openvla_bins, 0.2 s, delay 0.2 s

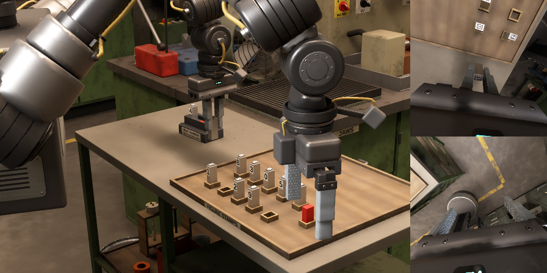R 141 100 907, 4 93 35, 20 34 -92, 110. L 21 -32 1589, 4 94 35, -81 23 -54, 19. Camera 1510, -4 -93 -35

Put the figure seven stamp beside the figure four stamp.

128 128 128 128 128 128 255 120 116 162 128 126 127 1
